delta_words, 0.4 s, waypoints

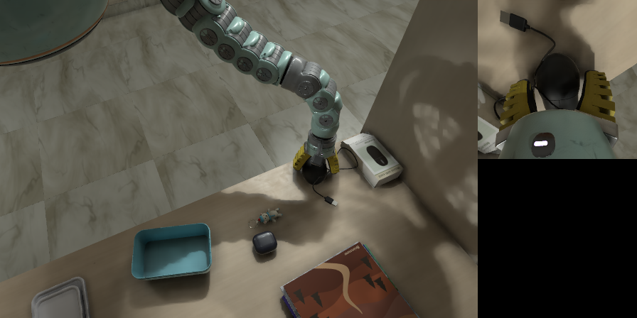R 180 726 461, -3 98 -21, -99 0 14, 69. Camera 747, -4 83 56, 100 4 0

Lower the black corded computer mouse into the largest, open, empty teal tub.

R right 0 close 40
